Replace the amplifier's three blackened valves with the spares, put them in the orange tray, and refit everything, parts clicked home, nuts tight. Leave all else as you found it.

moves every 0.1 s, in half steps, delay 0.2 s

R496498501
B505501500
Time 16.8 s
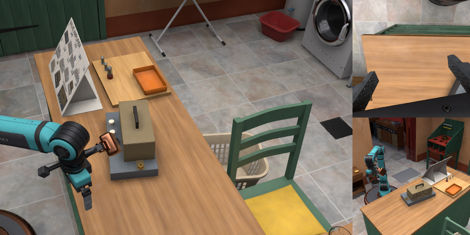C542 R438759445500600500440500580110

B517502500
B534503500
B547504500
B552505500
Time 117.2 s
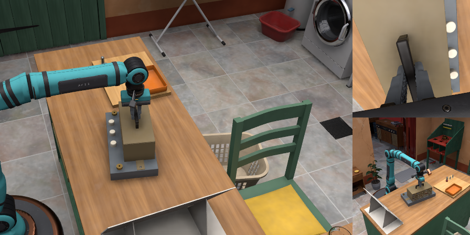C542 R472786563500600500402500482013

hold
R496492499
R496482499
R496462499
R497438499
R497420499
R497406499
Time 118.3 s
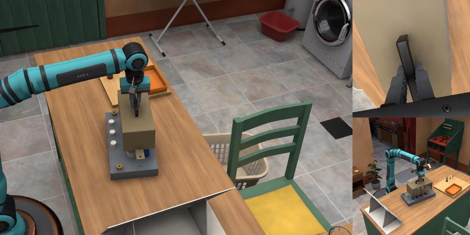C542 R472766563500600500402500482013

hold
hold
hold
R520494504
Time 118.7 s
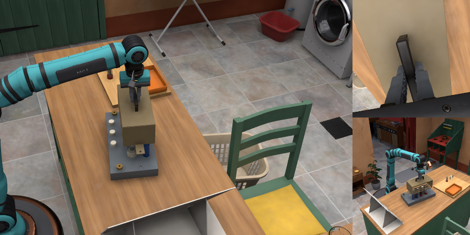C542 R472763563500600500402500482013

R546492511
R589490518
R619488524
R643486527
R647490527
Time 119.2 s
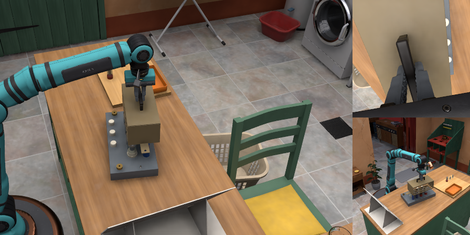C542 R481762565500600500402500482013

R631522522500502500500
R603564517
R563608512
R529632509
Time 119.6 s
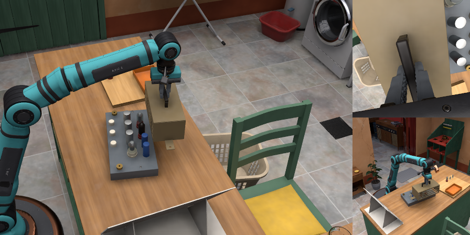C542 R506764569499600500402499482013

R504632505
R494618502
R492588501
R493560498
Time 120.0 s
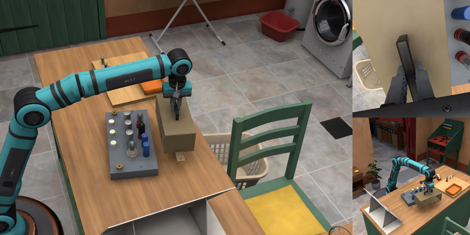C542 R512788570500600500402500483013

R496538499
R497528499
R497516499
hold
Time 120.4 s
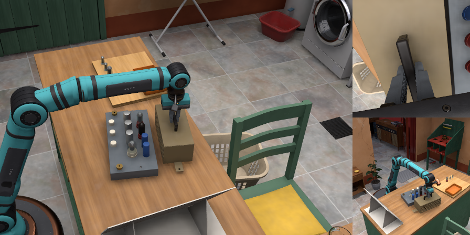C542 R512797570500600500402500483013

hold
hold
R498500501500500500522
hold
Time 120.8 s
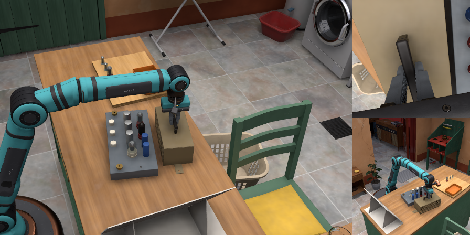C542 R512798570500600500402500483013

hold
hold
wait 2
R498476501
R496452499
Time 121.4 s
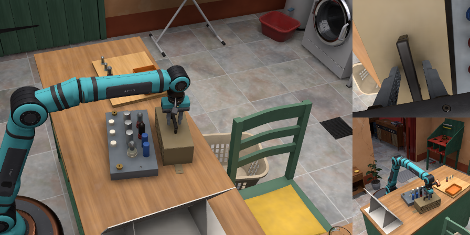C542 R512799570499600500402500483035

R482424504500512500500
R465414508500526500505
R435430520500554500500
R411460529500580500500
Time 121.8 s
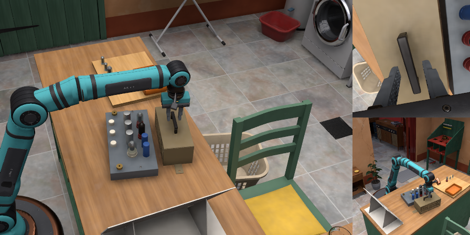C542 R510789570499600500401499488040

R392490536499596498500
R383508536499602498500
R381514535500604500500
R383516534500604500505
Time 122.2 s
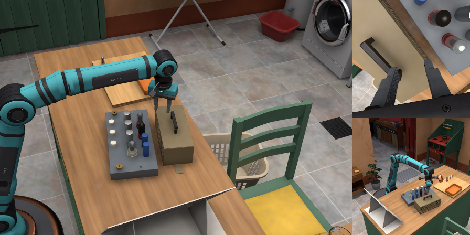C542 R494785576500600500407500538040

R382514533500604500500
R384514532500602500500
R395522528502596499500
R410532523502582499500
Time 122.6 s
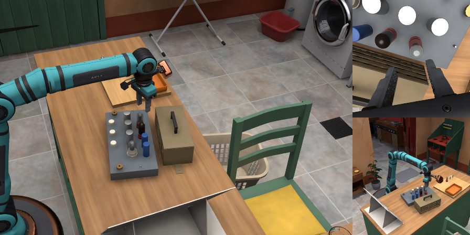C542 R472789582500600500453500588045

R438544515500556500500
R460544507500528500503
R482532504
R492514501500500500495
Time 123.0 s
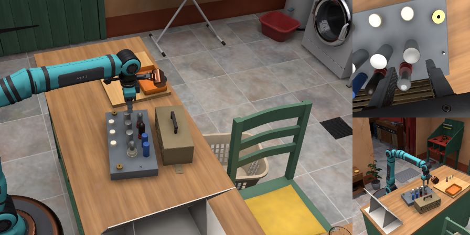C542 R462795585500600500482500598048

hold
hold
R497498499
hold
hold
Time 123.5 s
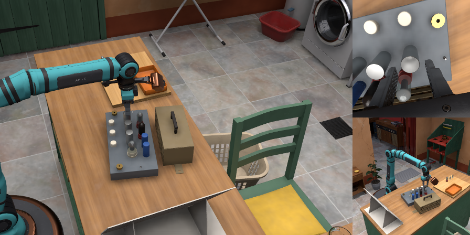C542 R461797585500600500482500598043

hold
R497516499
R497534499
R495546498
R495546498
R495530498
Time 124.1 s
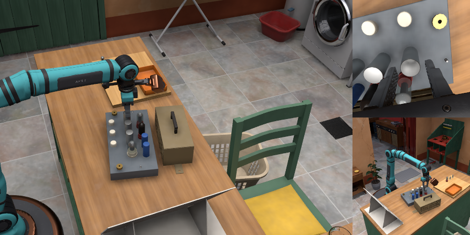C542 R461803585500600500482500598043

R495514498
hold
R497498499
hold
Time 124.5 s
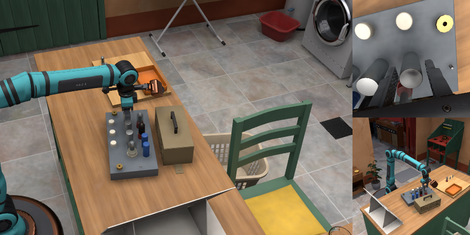C542 R461806585500600500482500598043

hold
hold
R498498501500502500477
hold
hold
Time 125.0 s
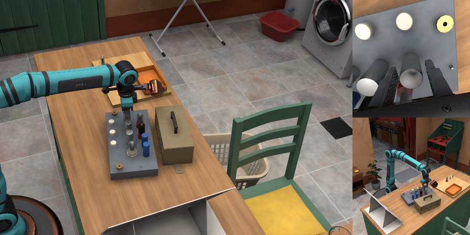C542 R461806585500600500482500598030

hold
R497496499
R499484498
R499470496
R499448496
R497432497
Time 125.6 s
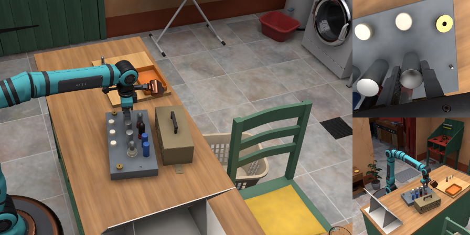C542 R461805585500600500483500599030

R497424499
R496430501
R496452501
R498474501
